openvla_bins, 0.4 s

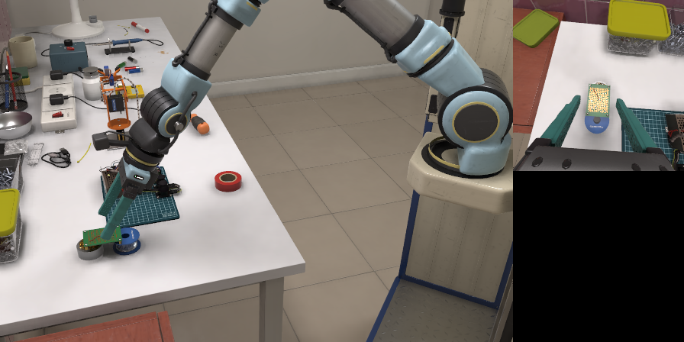R -283 94 1046, -51 81 30, -29 -49 82, 68. Camera 685, 0 -86 -51

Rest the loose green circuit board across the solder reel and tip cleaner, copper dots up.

144 84 107 128 128 128 216
